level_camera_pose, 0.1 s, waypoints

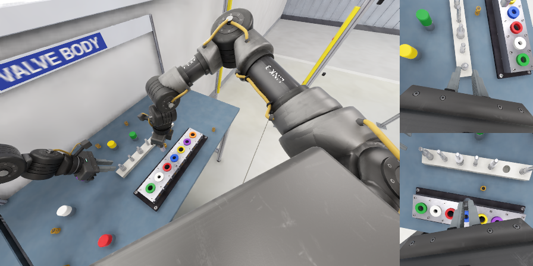R -180 516 328, -27 96 5, 16 0 99, 11. L -393 557 238, 39 86 34, 65 0 -76, 26. Base. Camera 657, 0 80 60, 100 0 0
R455629332473596505516500599011 L402639309539586534565500424026 B500500500

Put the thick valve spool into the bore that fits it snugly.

R461631314473596502509500600000 L402639310 B501500500
